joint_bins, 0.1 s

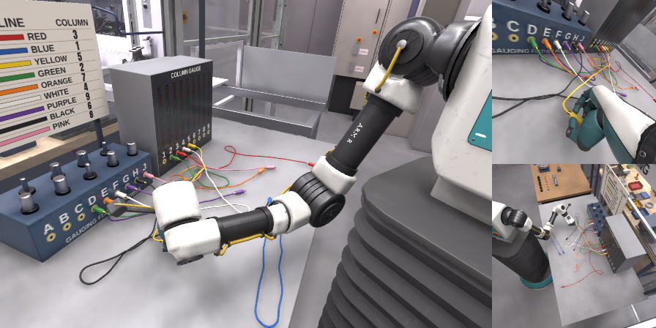R joints 14 10 85 -28 -106 107, 404 -409 23, 9 -4 -100, -41 -91 0, 2, tips 18 35 107, 19 57 107, 6 45 62, -10 43 56, -22 42 50. Torso joints 430. Base. Camera 548 72 515, -52 -71 -48, -83 56 8

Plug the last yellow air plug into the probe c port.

128 127 125 128 131 130 0 128 128 128 128 128 128 128 128 128 128 128 128 128 128 128 128 128 128 128
